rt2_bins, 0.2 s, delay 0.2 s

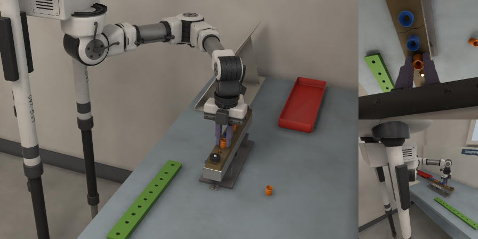R 674 -13 119, 1 0 -100, 100 -3 1, 18. Base. Camera 919 -1130 797, -28 83 -47, 94 34 3

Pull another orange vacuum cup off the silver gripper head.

0 129 128 137 128 128 128 255 128 128 128
